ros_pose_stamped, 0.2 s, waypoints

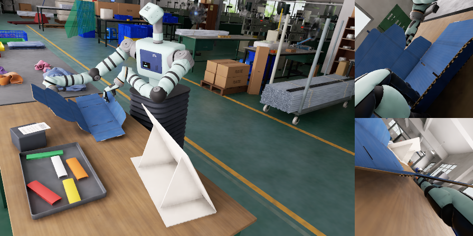R 604 -274 814, 16 40 -90, 33 84 43, 25, tips 47 88 62, 22 121 81, 4 129 85. L 391 -74 876, 3 -2 -100, -89 45 -4, 14, tips 13 -17 104, 17 -43 106, 4 -43 105. Base. Camera 1376 1109 1462, -76 -51 -40, -59 80 10
right_pose: {position: {x: 0.6035, y: -0.2737, z: 0.8140}, orientation: {x: 0.183, y: 0.958, z: 0.216, w: 0.044}}
right_gripper: {position: 0.0247}
right_thumb: {thumb_x: 0.0466, thumb_y: 0.0875, thumb_z: 0.0621}
right_index: {index_x: 0.0222, index_y: 0.1210, index_z: 0.0809}
right_middle: {middle_x: 0.0037, middle_y: 0.1286, middle_z: 0.0854}
left_pose: {position: {x: 0.3911, y: -0.0741, z: 0.8764}, orientation: {x: -0.524, y: 0.852, z: -0.016, w: 0.009}}
left_gripper: {position: 0.0138}
left_thumb: {thumb_x: 0.0129, thumb_y: -0.0165, thumb_z: 0.1045}
left_index: {index_x: 0.0174, index_y: -0.0427, index_z: 0.1055}
left_middle: {middle_x: 0.0036, middle_y: -0.0432, middle_z: 0.1051}
base: {forward: 0.0000, left: 0.0000, turn_left: 0.000}

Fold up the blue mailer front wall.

right_pose: {position: {x: 0.6036, y: -0.2737, z: 0.8141}, orientation: {x: 0.183, y: 0.958, z: 0.216, w: 0.044}}
right_gripper: {position: 0.0255}
right_thumb: {thumb_x: 0.0466, thumb_y: 0.0877, thumb_z: 0.0619}
right_index: {index_x: 0.0223, index_y: 0.1210, index_z: 0.0808}
right_middle: {middle_x: 0.0039, middle_y: 0.1283, middle_z: 0.0859}
left_pose: {position: {x: 0.3862, y: -0.0786, z: 0.8668}, orientation: {x: -0.535, y: 0.845, z: -0.002, w: 0.000}}
left_gripper: {position: 0.0000}
left_thumb: {thumb_x: 0.0139, thumb_y: -0.0355, thumb_z: 0.0995}
left_index: {index_x: 0.0164, index_y: -0.0337, index_z: 0.1006}
left_middle: {middle_x: 0.0036, middle_y: -0.0412, middle_z: 0.1021}
base: {forward: 0.0001, left: -0.0001, turn_left: 0.000}
